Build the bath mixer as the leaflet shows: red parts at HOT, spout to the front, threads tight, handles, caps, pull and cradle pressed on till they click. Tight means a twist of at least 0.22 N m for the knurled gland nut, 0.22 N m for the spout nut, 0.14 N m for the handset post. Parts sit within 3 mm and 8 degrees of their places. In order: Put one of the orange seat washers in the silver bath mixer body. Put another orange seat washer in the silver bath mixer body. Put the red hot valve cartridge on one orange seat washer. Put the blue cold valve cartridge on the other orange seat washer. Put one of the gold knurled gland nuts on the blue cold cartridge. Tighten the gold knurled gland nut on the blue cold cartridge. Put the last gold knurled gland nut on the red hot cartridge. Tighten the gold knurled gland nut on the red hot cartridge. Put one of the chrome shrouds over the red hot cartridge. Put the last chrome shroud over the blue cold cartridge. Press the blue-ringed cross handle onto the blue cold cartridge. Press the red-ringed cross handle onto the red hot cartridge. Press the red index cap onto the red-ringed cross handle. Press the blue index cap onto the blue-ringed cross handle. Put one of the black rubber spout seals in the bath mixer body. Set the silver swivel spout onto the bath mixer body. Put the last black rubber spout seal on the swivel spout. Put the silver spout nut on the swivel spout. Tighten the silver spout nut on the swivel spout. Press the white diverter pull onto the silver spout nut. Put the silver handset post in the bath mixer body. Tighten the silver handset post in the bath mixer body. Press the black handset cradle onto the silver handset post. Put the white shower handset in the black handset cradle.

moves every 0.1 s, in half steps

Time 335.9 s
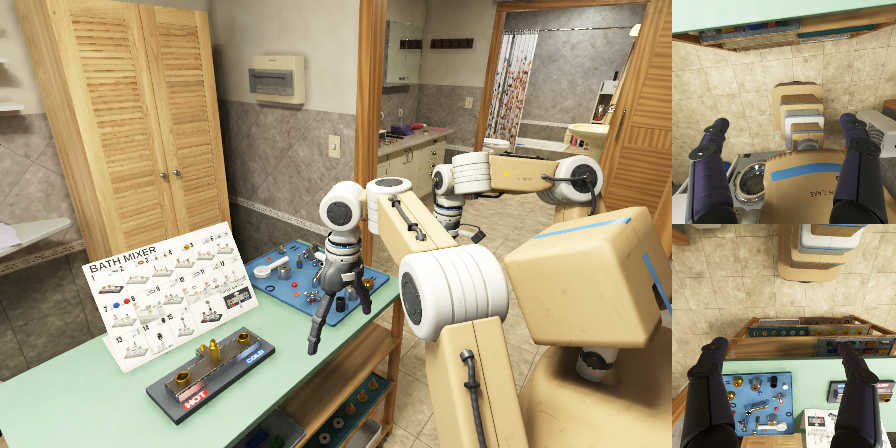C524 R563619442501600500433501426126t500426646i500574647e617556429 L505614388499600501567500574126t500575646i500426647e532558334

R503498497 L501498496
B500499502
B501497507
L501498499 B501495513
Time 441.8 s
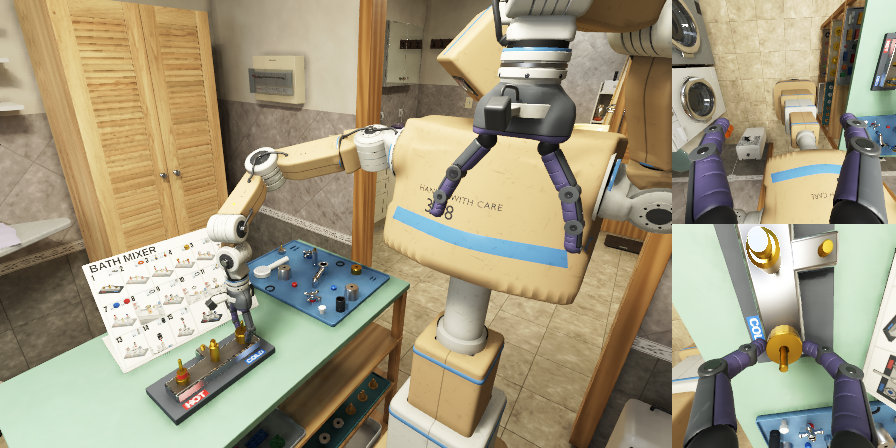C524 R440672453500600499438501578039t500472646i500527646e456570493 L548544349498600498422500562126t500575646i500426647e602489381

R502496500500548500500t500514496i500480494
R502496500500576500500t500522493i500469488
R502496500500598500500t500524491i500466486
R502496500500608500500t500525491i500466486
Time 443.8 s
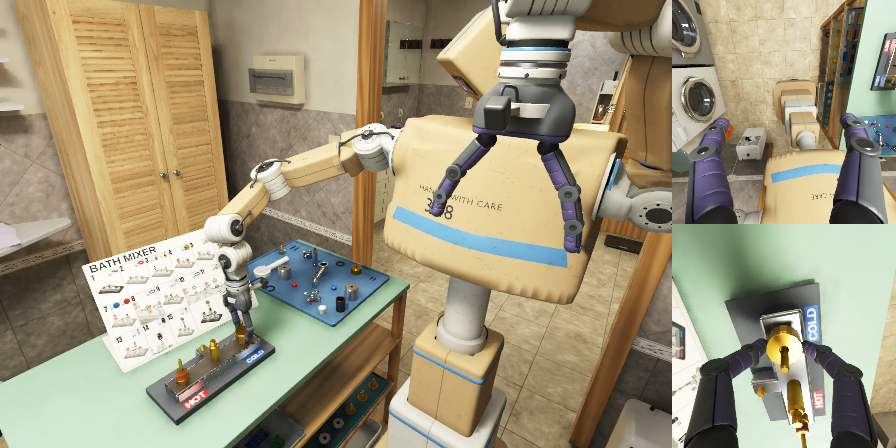C524 R439672452500600501559501419035t500474646i500526646e459578495 L548544349498600498422500562126t500575646i500426647e603489381

R506494499500550500500
R504494500500548500500
R504494500500550500500
R504494500500552500500
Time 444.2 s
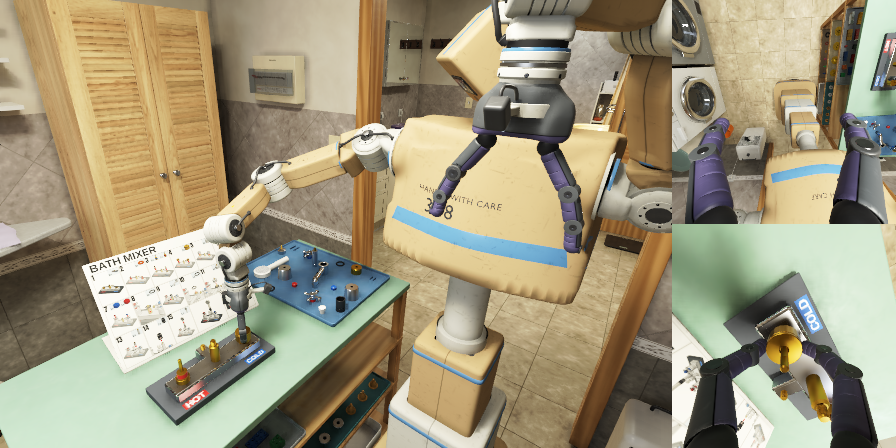C524 R439672452500600502525501403035t500474646i500526646e460579495 L548544349498600498422500562126t500575646i500426647e603489381

R504494500498550500500
R504494500498550500500
R504494500500550500500
R502494500500552500500e497498494
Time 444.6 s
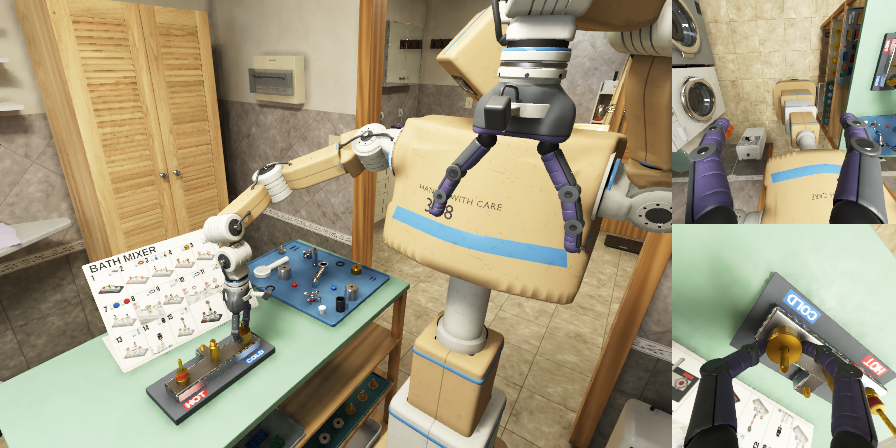C524 R439672452501600501488501401035t500474646i500526646e460580496 L548544349498600498422500562126t500575646i500426647e603489381

R502494500500550500500
R502494500500538502500
R504494500500524502500
R502494500500520500500
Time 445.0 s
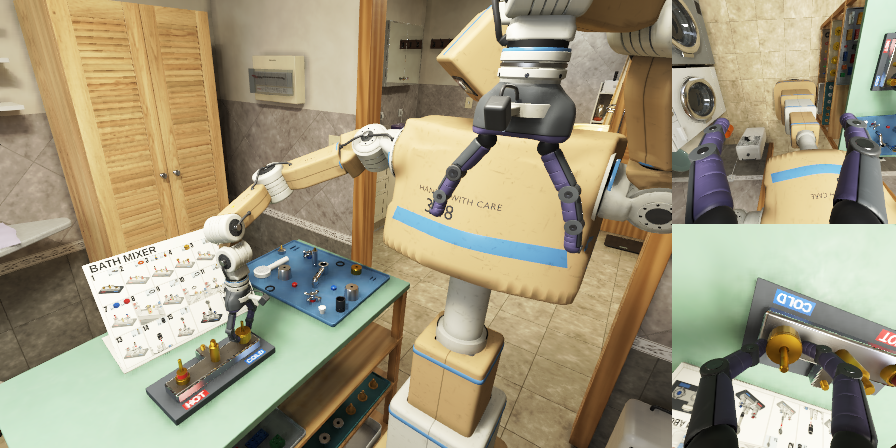C524 R439672452500600501462501407034t500475646i500525646e460580496 L548544349498600498422500562126t500575646i500426647e602489381

R504496500500496500500
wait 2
R504496500500500500500
hold
Rt500515495i500479493
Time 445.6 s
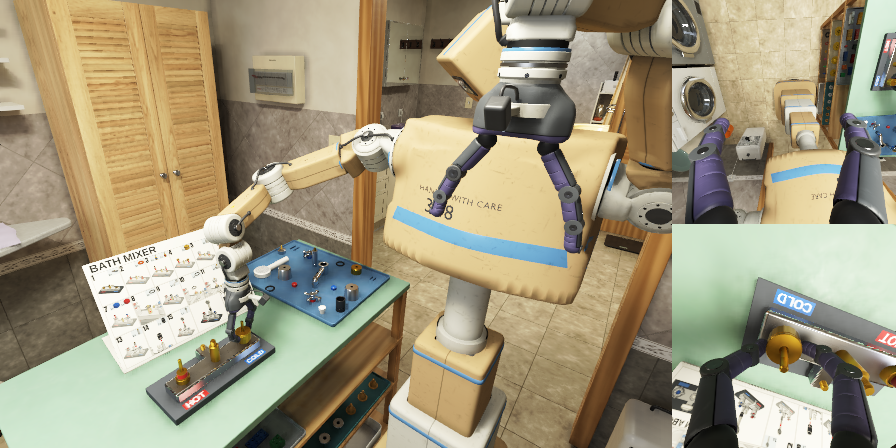C524 R439672452501600501464501407035t500474646i500526646e460580496 L548544349498600498422500562126t500575646i500426647e602489381

Rt500503499i500496499
Rt500498500i500502500
R504496502t500497500i500504500
Rt500493500i500508500
Rt500492500i500508500
R502496502t500495500i500505500
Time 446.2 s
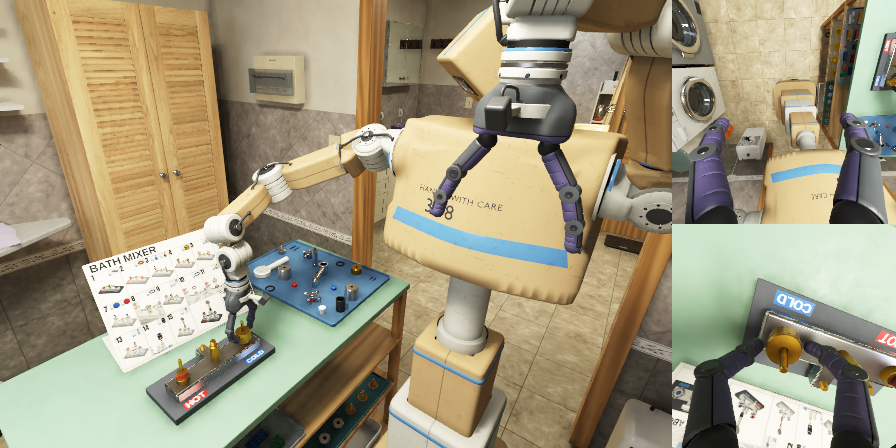C524 R439672452501600501464501407049t500467646i500533646e460580496 L548544349498600498422500562126t500575646i500426647e602489381

hold
hold
hold
R502488502
R504472502
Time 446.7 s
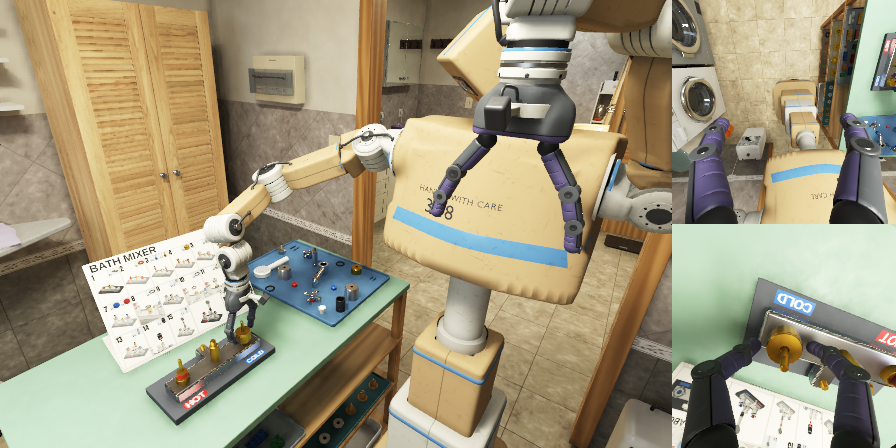C524 R439671453501600501464501407053t500465646i500534646e460579496 L548544349498600498422500562126t500575646i500426647e602489381

R509450505t500499500i500502500e491470511
R516428514500498500500e489450523
R528426533500496500500t500498500e493442541
R547446561500492500500e505446564
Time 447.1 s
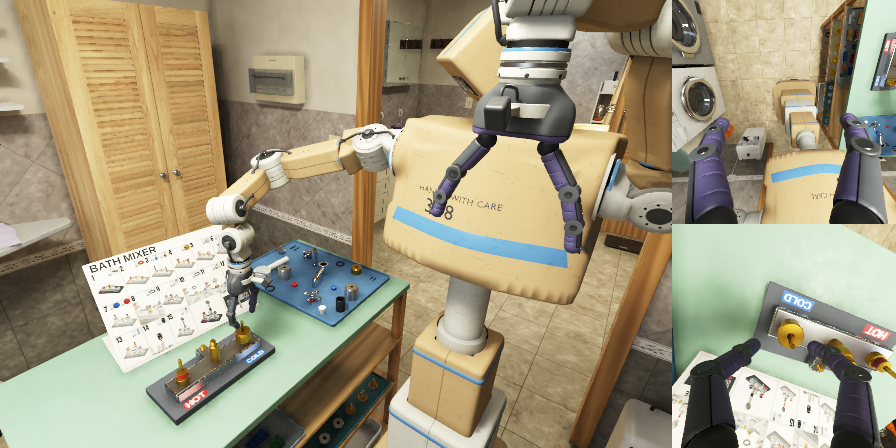C524 R442659456500600501466501406055t500464646i500536646e458570502 L548544349498600498422500562126t500575646i500426647e602489381

R562474581500490498500
R569492591500488498500
R571500592500488498500
R571504594500488498500
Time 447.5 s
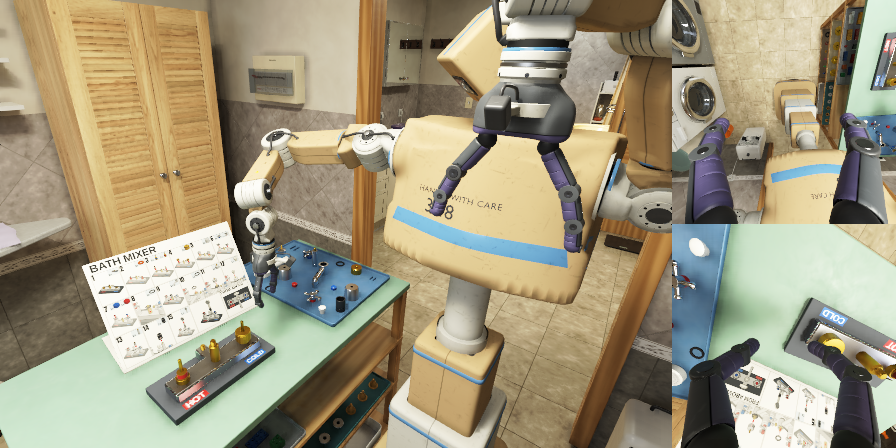C524 R455656474500600501473501404056t500463646i500536646e464560519 L548544349498600498422500562126t500575646i500426647e602489381

R573506594500486498500
R573506592500486498500
R575508594500488498500
R573510592500488500500
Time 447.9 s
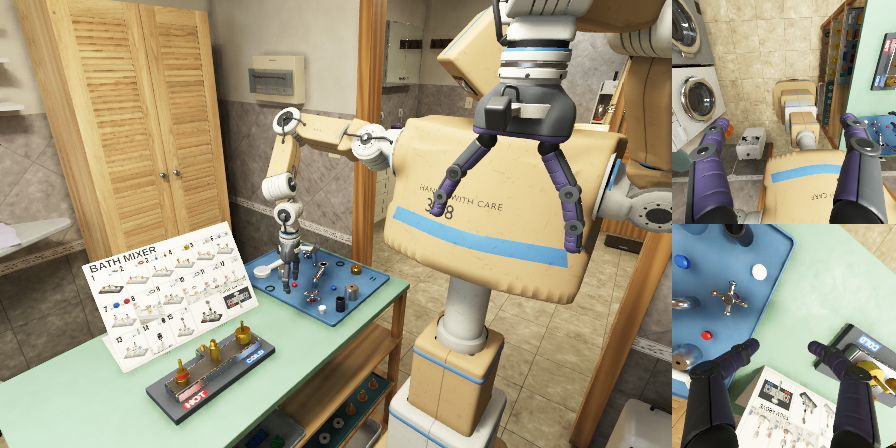C524 R470659494500600501483501401057t500463646i500536646e471547530 L548544349498600498422500562126t500575646i500426647e602489381

R571510590500488500500e531458527
R571510590498488498500
R571510588498488498500
R568512585500488500500
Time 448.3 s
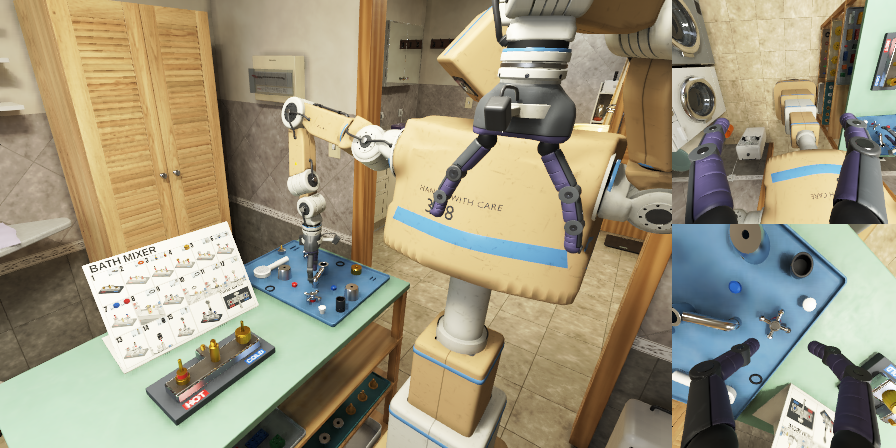C524 R485662513501600501492501400057t500463646i500536646e477539535 L548544349498600498422500562126t500575646i500426647e602490381

R566516583500488500500
R567516587498488500500
R569516591498488502500e476550487
R569516591500488502500e470582481
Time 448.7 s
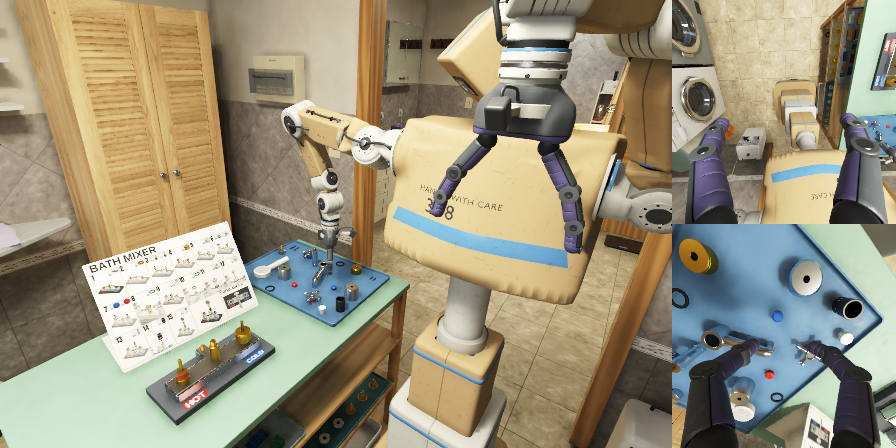C524 R499666532501600501501501400057t500463646i500536646e475545534 L548544349498600498422500562126t500575646i500426647e602490381

R569518591500488502500
R567520589500490502500e506612497
R565522589498490502500e530604513
R568522585500490500500e551586526
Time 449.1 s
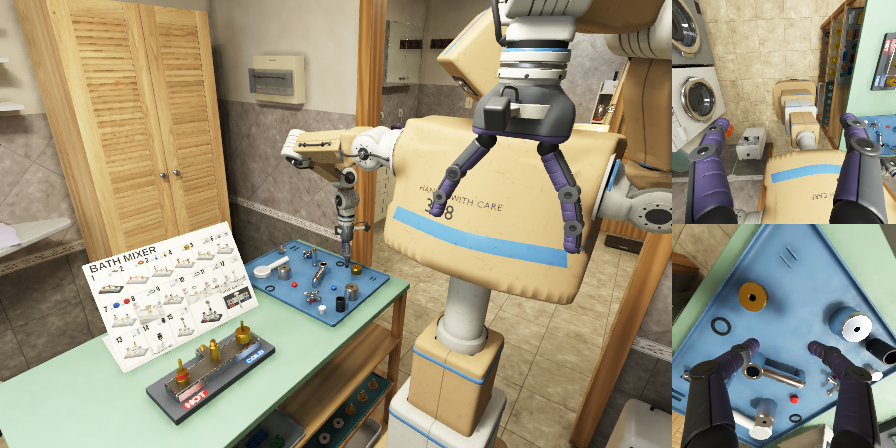C524 R512670551501600501510501400057t500463646i500536646e475566533 L548544349498600498422500562126t500575646i500426647e602490381

R563524571500490502500e558564529
R541530543e547544523
R521532522
R507528505
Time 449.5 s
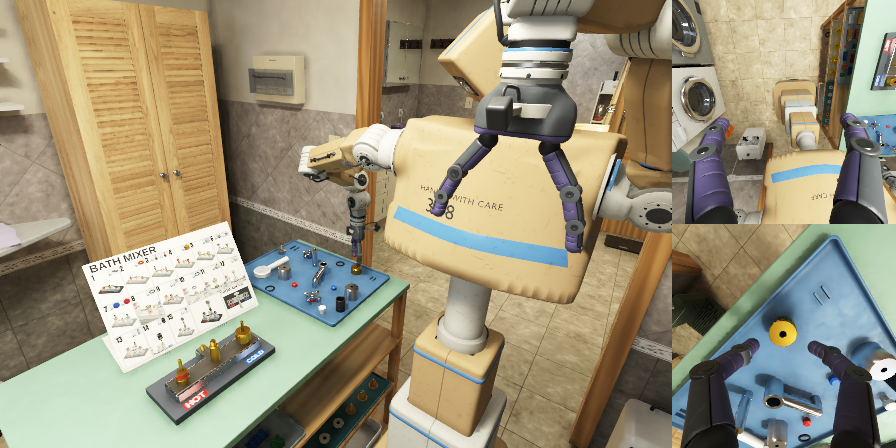C524 R522676562501600500514500401057t500463646i500536646e485577538 L548544349498600498422500562126t500575646i500426647e602490381

R502516500502500500500
R502506498
hold
hold
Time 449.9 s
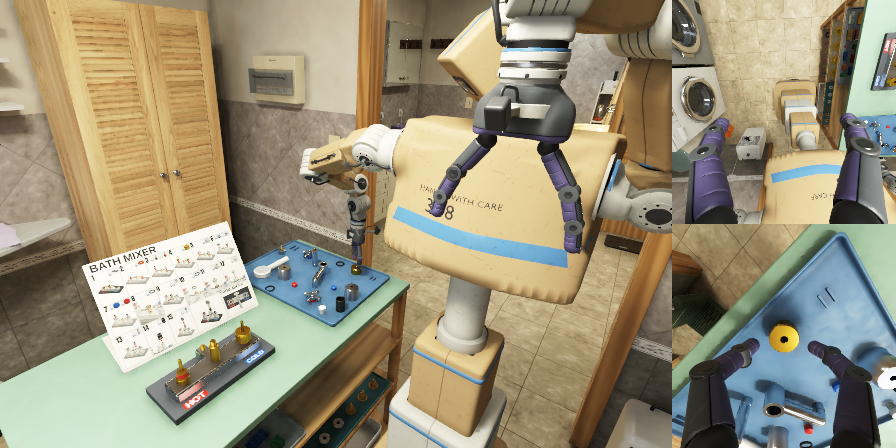C524 R522679562501600501514501401057t500463646i500536646e486579538 L548544349498600498422500562126t500575646i500426647e602490381

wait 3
R502498500
hold
hold
R502510500
R502524500t500505500i500496500
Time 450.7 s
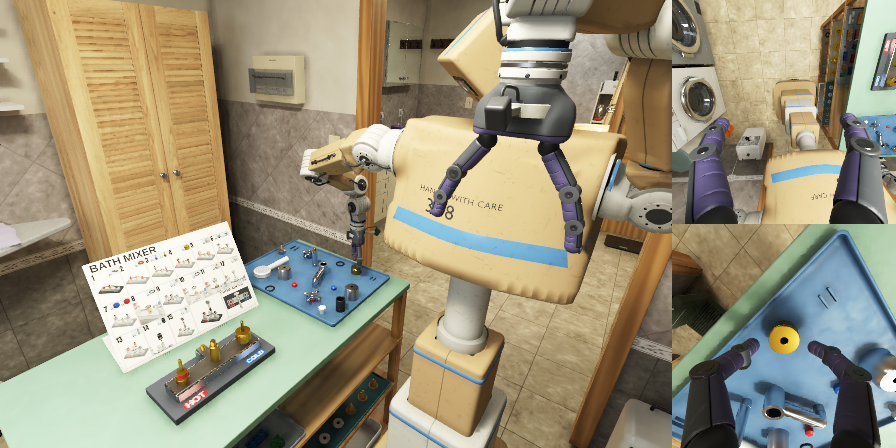C524 R522681562501600501514501401056t500463646i500536646e486579538 L548544349498600498422500562126t500575646i500426647e602490381

R502528500t500503500i500495500
R502524500t500504500i500496500
R502512500t500504500i500494500
Rt500500501i500500501
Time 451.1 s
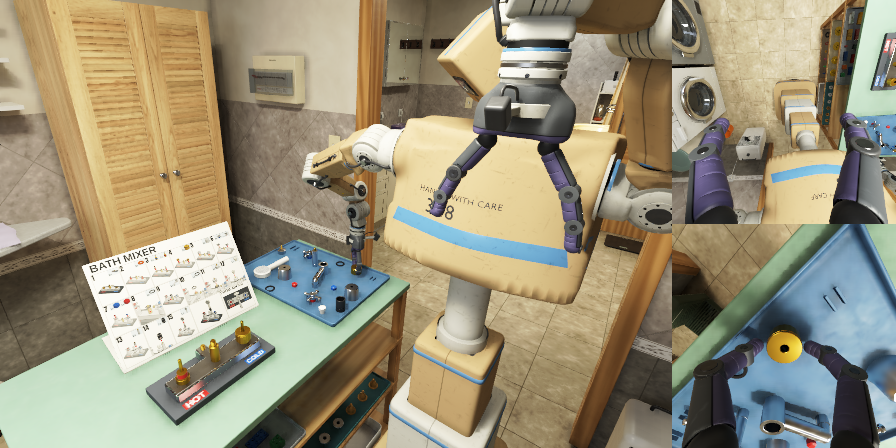C524 R522685562501600501514501401045t500468646i500530646e488582538 L548544349498600498422500562126t500575646i500426647e602490381

R502498500t500500501
Rt500506500i500496500
R502498498t500511500i500490500
Rt500503499i500495499
Rt500506498i500489497
Rt500512496i500483495
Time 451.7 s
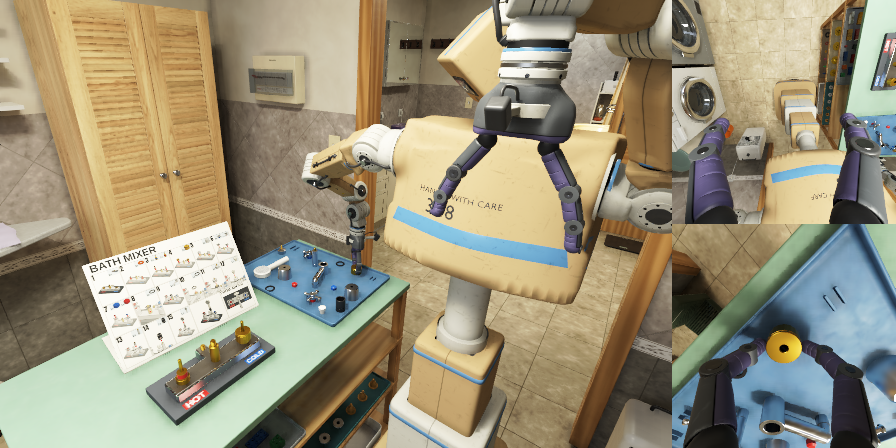C524 R522685562501600501514501401038t500472646i500527647e488582537 L548544349498600498422500562126t500575646i500426647e602490381

Rt500514496i500481494
Rt500515496i500480494
hold
hold
R504498500
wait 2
R502482498
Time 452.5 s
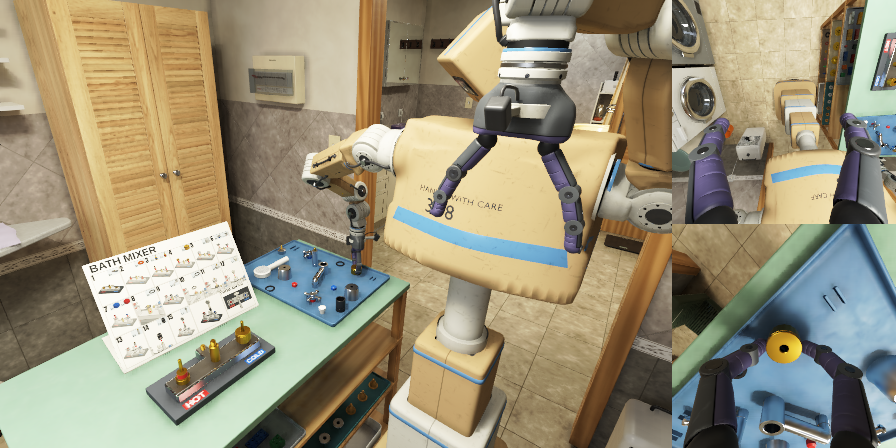C524 R522685562501600501514501401036t500473646i500526646e488582537 L548544349498600498422500562126t500575646i500426647e602490381

R499464494500498500500
R483452476500494500500
R464450450500490500500
R447458430500486500500
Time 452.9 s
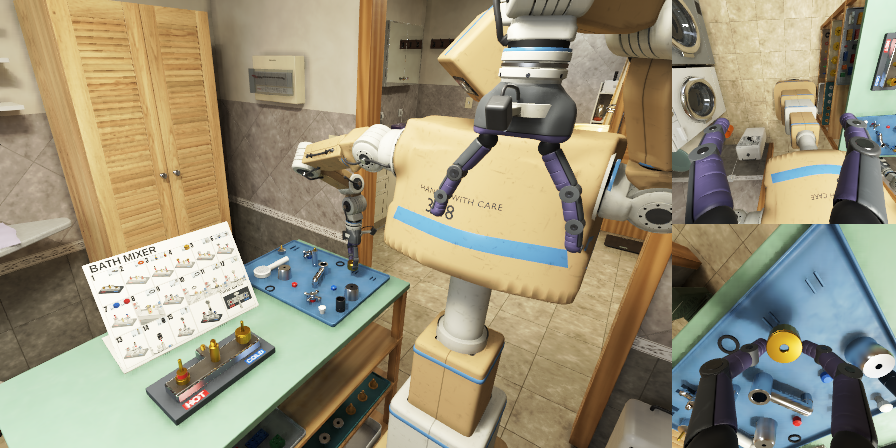C524 R516676555501600502519502402036t500474646i500526646e481574536 L548544349498600498422500562126t500575646i500426647e602490381

R440466418498484500500
R437468413498482500500
R440468416498484500500
R438470417498484500500
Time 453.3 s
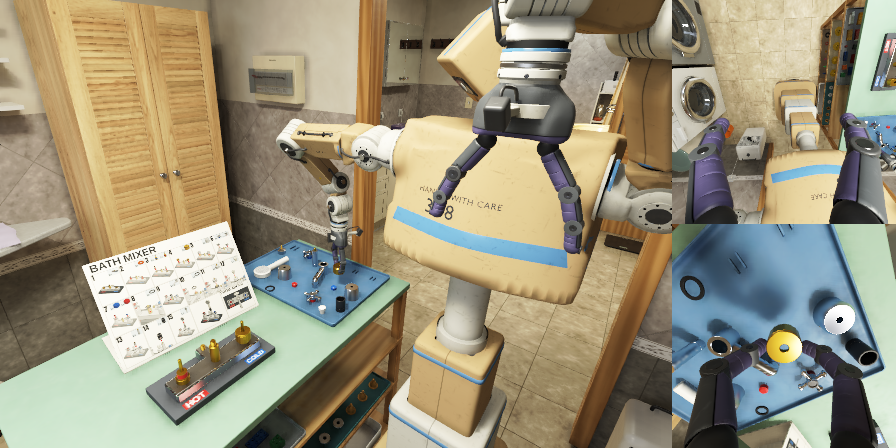C524 R503670536500600501531501405036t500474646i500526646e472557531 L548544349498600498422500562126t500575646i500426647e602490381

R438472415498484500500
R440474414498484500500
R442474414500484498500
R440474414500482498500
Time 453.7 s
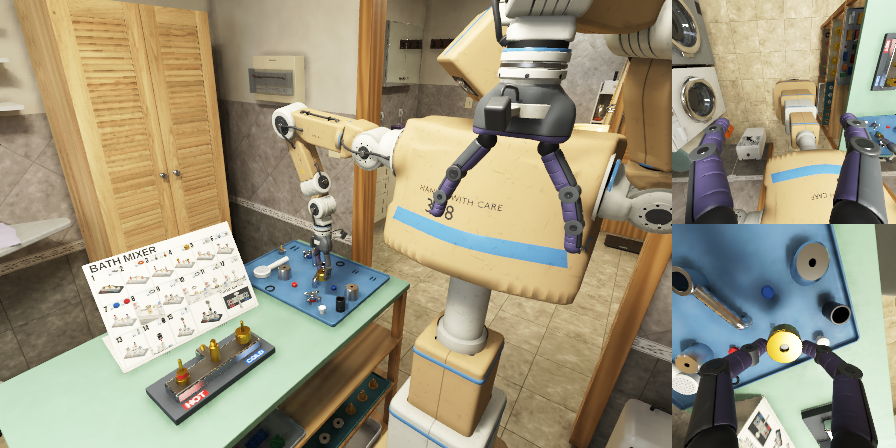C524 R489665517500600501543501410036t500474646i500526646e470543528 L548544349498600498422500562126t500575646i500426647e602490381

R438472415500482500500
R440476418500484500500
R440478420500484500500e498510500
R438478419500482500500
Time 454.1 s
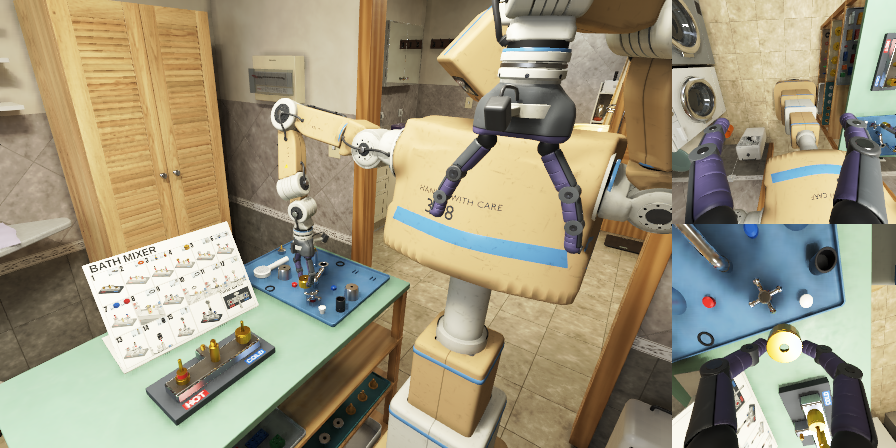C524 R475660500500600500554500416036t500474646i500526646e470540527 L548544349498600498422500562126t500575646i500426647e602489381

R438476417500482500500
R442476416502484500500
R444478416502484500500
R442482418500482500500
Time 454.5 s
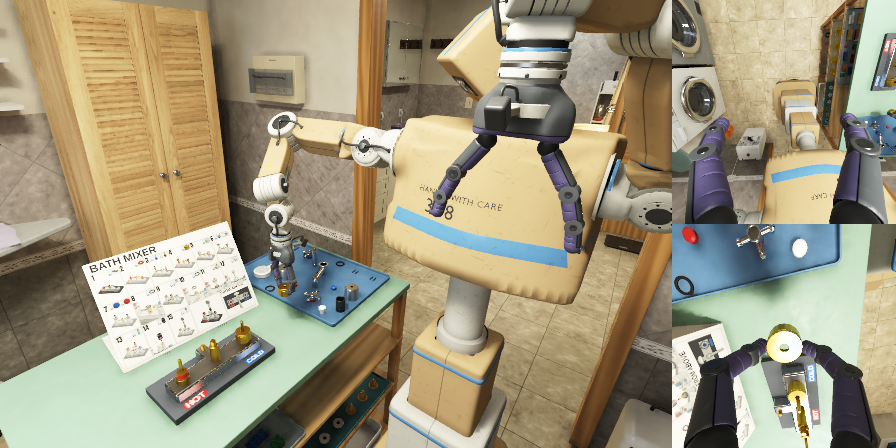C524 R462656481500600500564500423036t500474646i500526646e467551525 L548544349498600498422500562126t500575646i500426647e602489381

R438482417500482502500
R436484415502484502500e475588439
R438486415502484500500e471570421
R442488416500482500500e470542413
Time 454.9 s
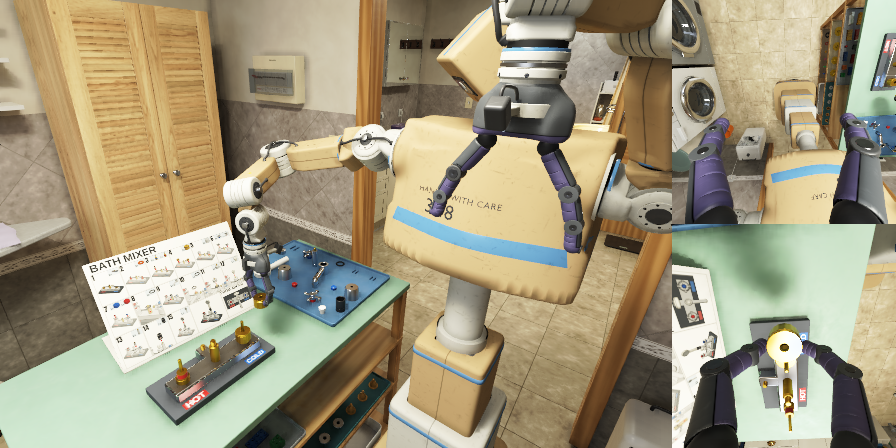C524 R448653463501600500573499431036t500474646i500526646e462567514 L548544349498600498422500562126t500575646i500426647e602489381

R447488424500484502500e470510417
R461490444500488504500e478498434
R476490465502492504500e486496453
R490494485
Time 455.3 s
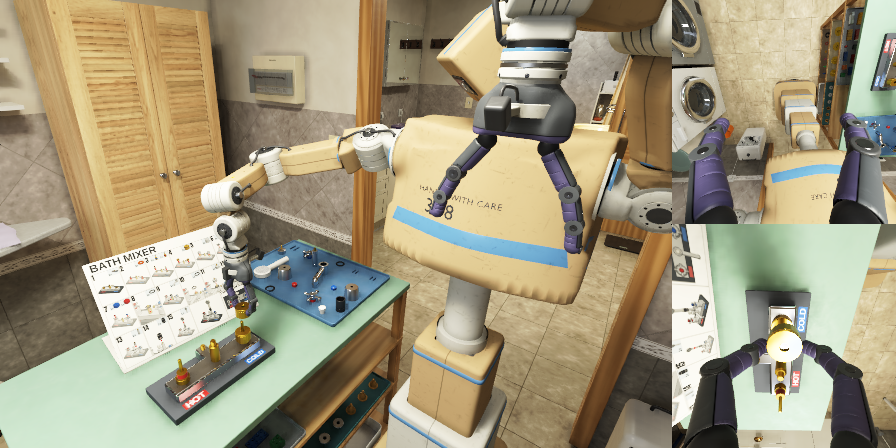C524 R440652452500600501578500437036t500474646i500526646e457569500 L548544349498600498422500562126t500575646i500426647e602489381

R500496496500498502500
hold
hold
hold
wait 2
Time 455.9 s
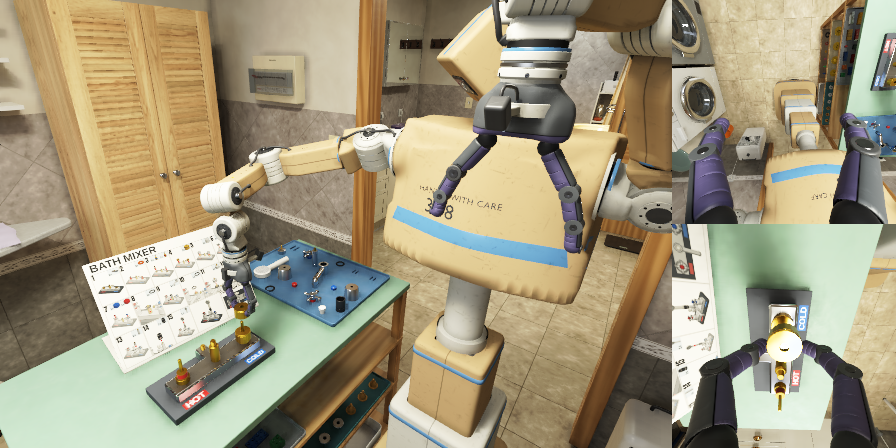C524 R440652452500600501578501438036t500474646i500526646e457569499 L548544349498600498422500562126t500575646i500426647e602489381

hold
R506496501
hold
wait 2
R502496500 B502500500
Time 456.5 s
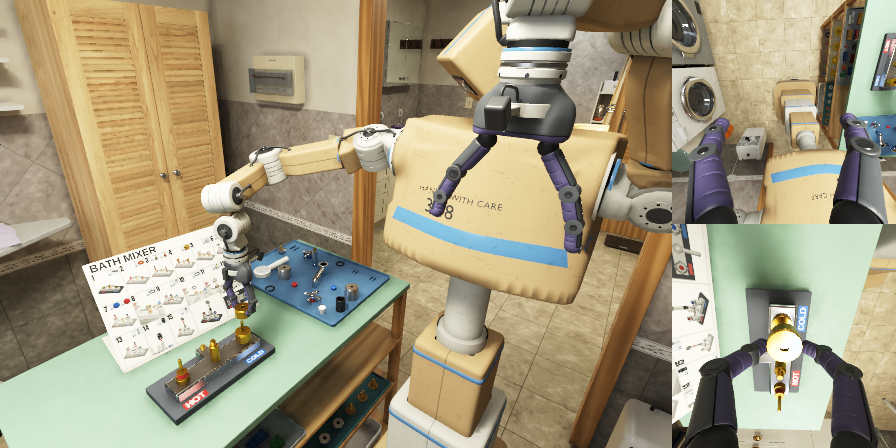C524 R440652452500600501578501438036t500474646i500526646e457569499 L548544349498600498422500562126t500575646i500426647e602489381

B507500500
B514500500
B522500500
B529499500
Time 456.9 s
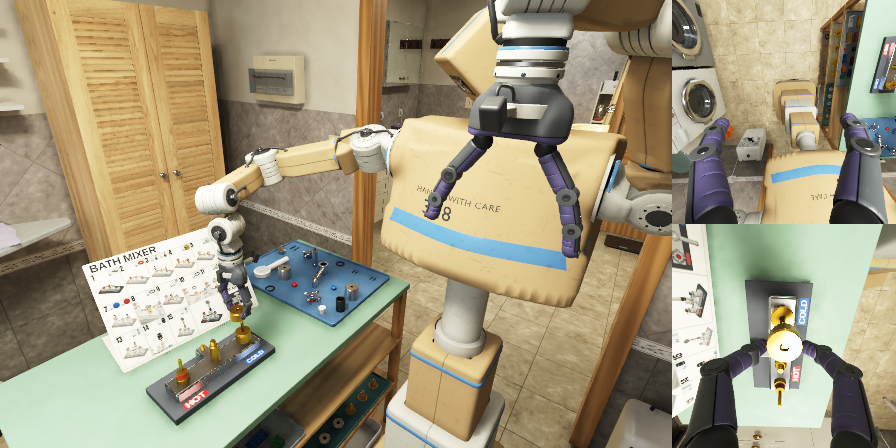C524 R437652448500600501578501438036t500474646i500526646e453569494 L545544345498600498421500562126t500575646i500426647e598489376

B534499499
B538500499
B541500500
B542499500
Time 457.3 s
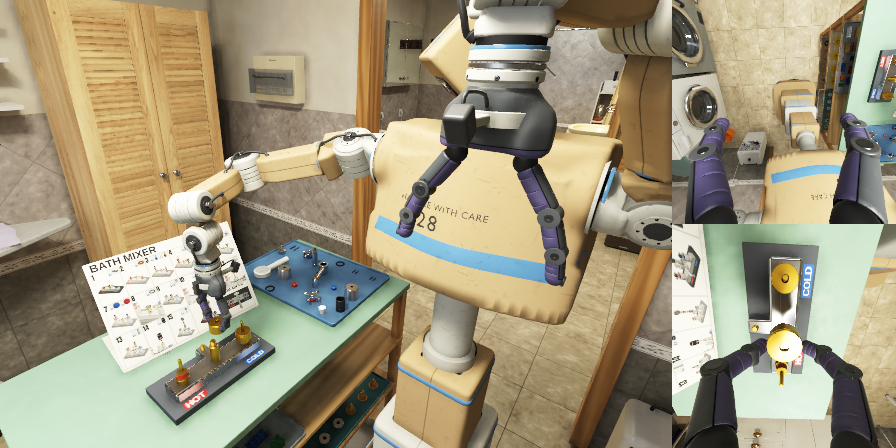C524 R427652435500600501578501438036t500474646i500526646e444569482 L534545332498600498422500562126t500575646i500426647e589489365

B542499500
B540500500
B536500500
B531499499
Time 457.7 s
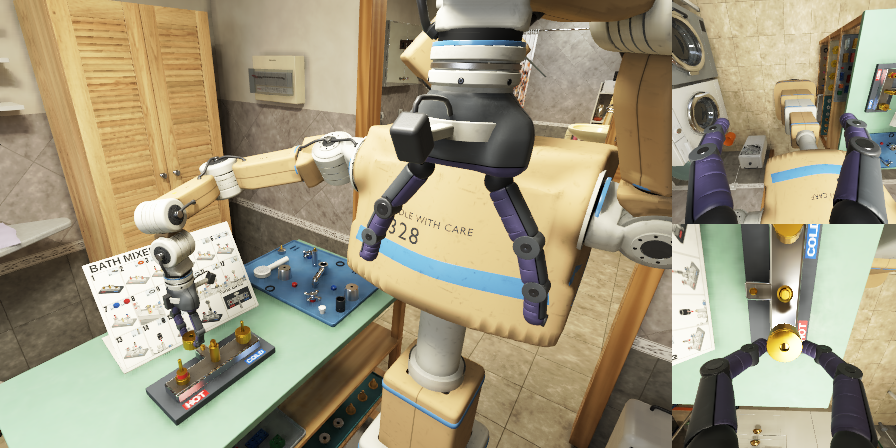C524 R416652422500600501578501438036t500474646i500526646e433569470 L523544319498600498422500562126t500575646i500426647e578489352

B524499499
B517500500
B509500500
hold
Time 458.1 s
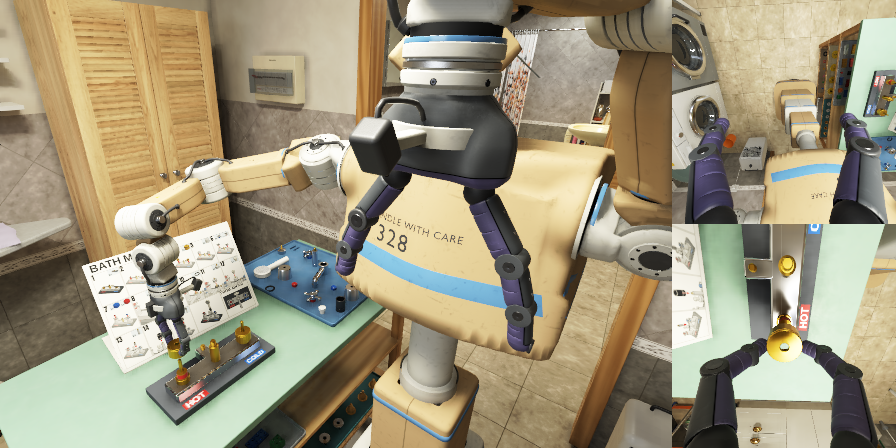C524 R411652417500600501578501438036t500474646i500526646e428568464 L518544313498600498422500562126t500575646i500426647e574489346

hold
hold
hold
R502496498
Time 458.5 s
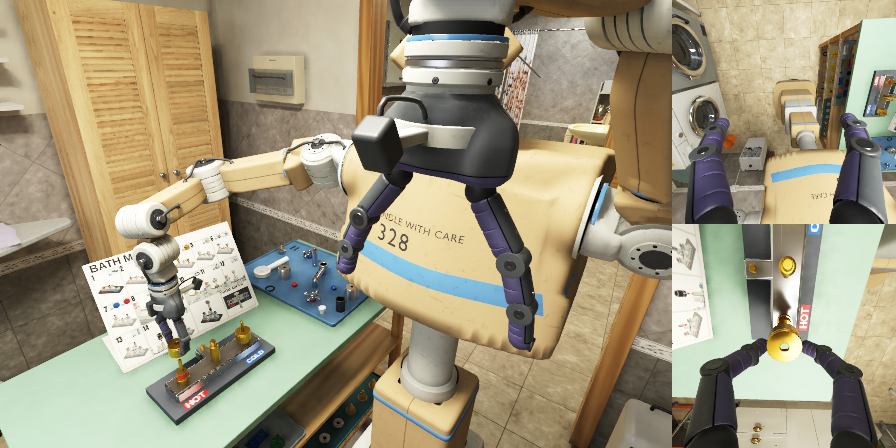C524 R411652417500600501578501437036t500474646i500526646e428569464 L519544314498600498422500562126t500575646i500426647e573489346

hold
hold
hold
hold
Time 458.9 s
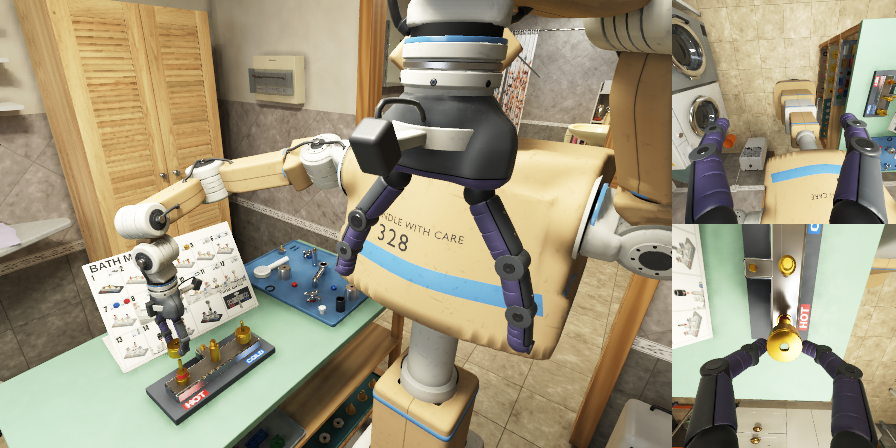C524 R411652417500600501578501437036t500474646i500526646e428569464 L518544314498600498422500562126t500575646i500426647e573489346

hold
R504506500
R506514497
R506514497e499502494
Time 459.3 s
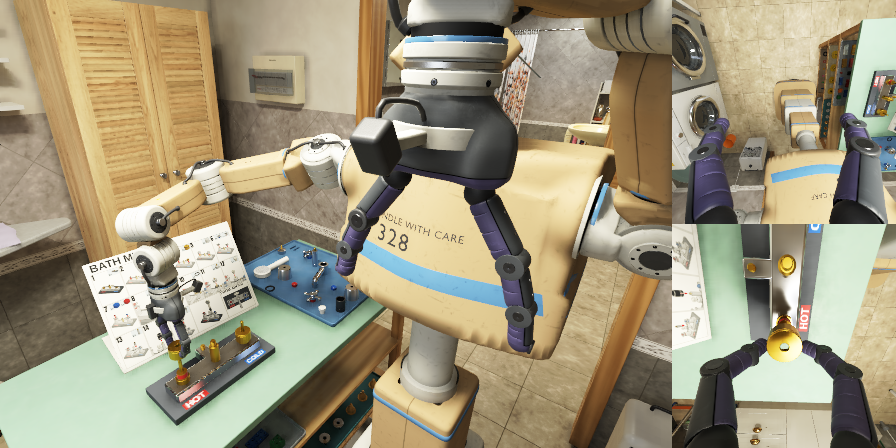C524 R411654417500600501578501438036t500474646i500526646e428569464 L518544314498600498422500562126t500575646i500426647e573489346

R506510499e497494494
R504504502e500498498
hold
R504496500
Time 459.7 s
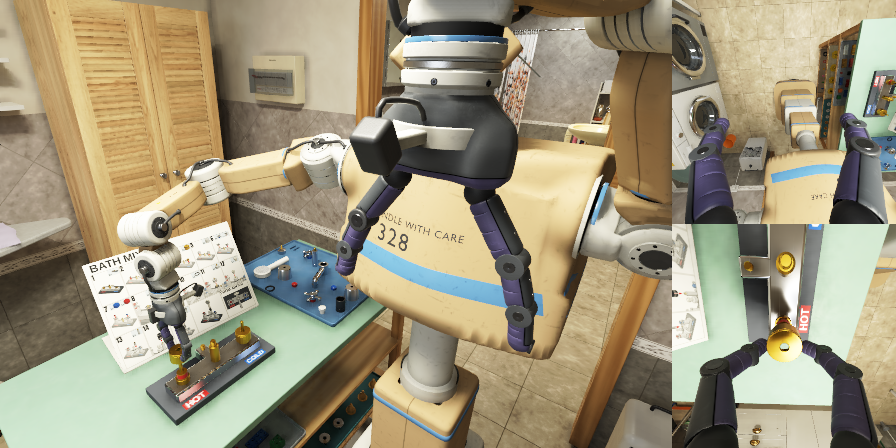C524 R411656417500600501578501438036t500474646i500526646e428569463 L518544314498600498422500562126t500575646i500426647e573489345

hold
hold
hold
R500502496
R497508492
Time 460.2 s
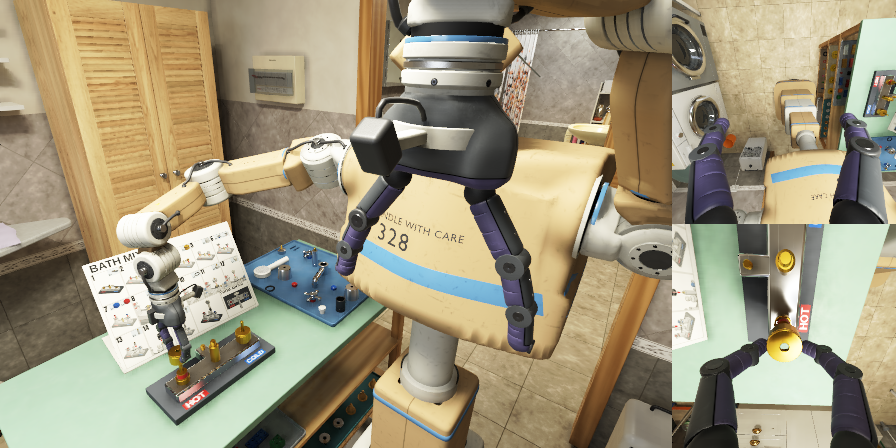C524 R411657416500600501578501438036t500474646i500526646e428569463 L518544314498600498422500562126t500575646i500426647e573489345

R499516494e496500484
R502522498
R502518500
R504510502
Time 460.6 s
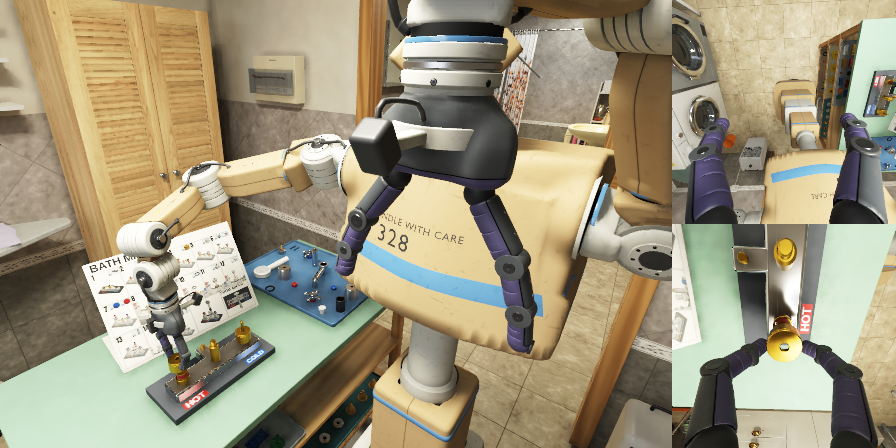C524 R411662415500600501578501438036t500474646i500526646e428570461 L518544314498600498422500562126t500575646i500426647e573489346

R504502502
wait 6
R502494500
hold
hold
hold
R502496502
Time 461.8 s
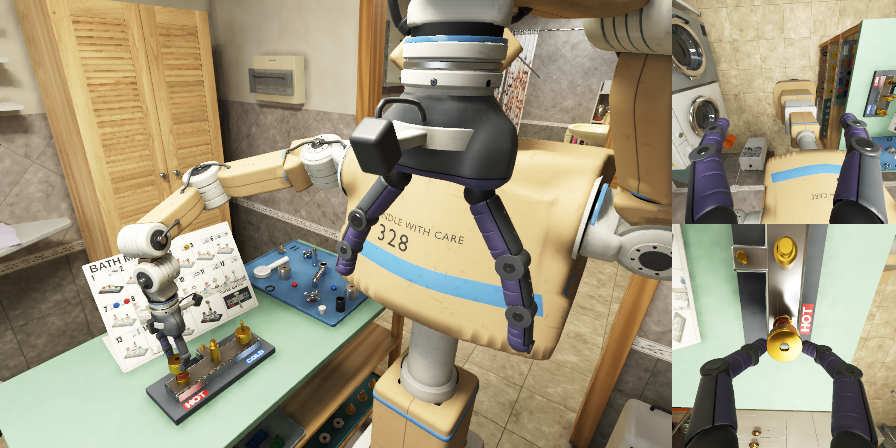C524 R410662415500600501578501438036t500474646i500526646e428570460 L518544314498600498422500562126t500575646i500426647e573489346

R502498502
R502500500
R502504500
R502506500
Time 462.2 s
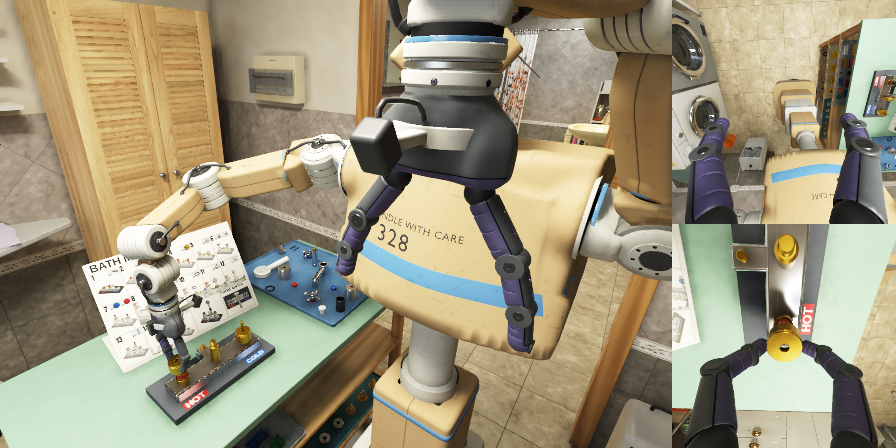C524 R410663415500600501578501437036t500474646i500526646e428571460 L518544314498600498422500562126t500575646i500426647e573489346

R504496500
hold
hold
hold
